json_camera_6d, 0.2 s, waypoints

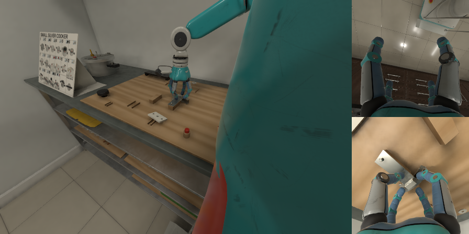R 17 -100 533, 0 79 61, 50 -53 68, 38, tips 0 -26 123, 26 0 123, 0 26 123, -26 0 123. L -344 254 -95, 0 79 61, 87 -31 40, 126, tips 0 73 123, 73 0 123, 0 -73 123, -73 0 123. Base. Head -60 38. Camera 295, 0 -79 -62
{"right": {"position": [0.017, -0.100, 0.533], "rotation": [-0.863, -0.312, 0.397, 0.504, -0.528, 0.683], "gripper": 0.038, "thumb": [0.000, -0.026, 0.123], "index": [0.026, 0.000, 0.123], "middle": [0.000, 0.026, 0.123], "ring": [-0.026, 0.000, 0.123]}, "left": {"position": [-0.344, 0.254, -0.095], "rotation": [-0.500, -0.532, 0.683, 0.866, -0.306, 0.396], "gripper": 0.126, "thumb": [0.000, 0.073, 0.123], "index": [0.073, 0.000, 0.123], "middle": [0.000, -0.073, 0.123], "ring": [-0.073, 0.000, 0.123]}, "base": [0.000, 0.000, 0.000], "head": [-1.046, 0.662]}

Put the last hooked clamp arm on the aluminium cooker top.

{"right": {"position": [0.018, -0.101, 0.532], "rotation": [-0.862, -0.312, 0.398, 0.506, -0.529, 0.682], "gripper": 0.038, "thumb": [0.000, -0.026, 0.123], "index": [0.025, 0.000, 0.123], "middle": [0.000, 0.025, 0.123], "ring": [-0.025, 0.000, 0.123]}, "left": {"position": [-0.344, 0.254, -0.095], "rotation": [-0.500, -0.532, 0.683, 0.866, -0.306, 0.396], "gripper": 0.126, "thumb": [0.000, 0.073, 0.123], "index": [0.073, 0.000, 0.123], "middle": [0.000, -0.073, 0.123], "ring": [-0.073, 0.000, 0.123]}, "base": [0.000, 0.000, 0.000], "head": [-1.044, 0.663]}
